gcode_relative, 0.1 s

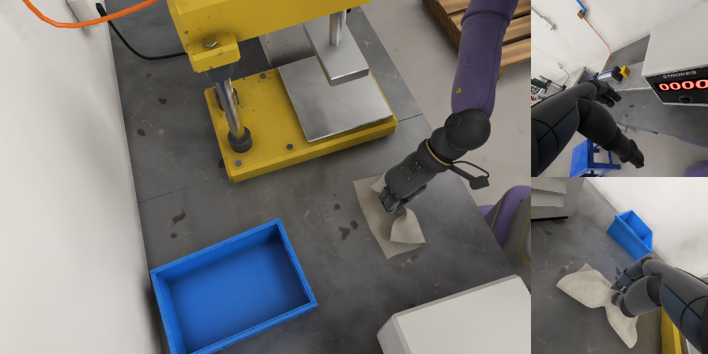R 230 -428 62, 1 -1 -100, 76 -65 1, 0, tips 18 38 103, 26 48 106, 7 48 106. L 347 -41 250, 0 0 -100, -100 0 0, 83, tips 17 11 104, 26 -92 107, 7 -92 107. Camera 618 -421 868, -35 -30 -89, -48 87 -11

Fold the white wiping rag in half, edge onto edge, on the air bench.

T1 G91 G1 X3.6 Y-2.6 Z-5.1
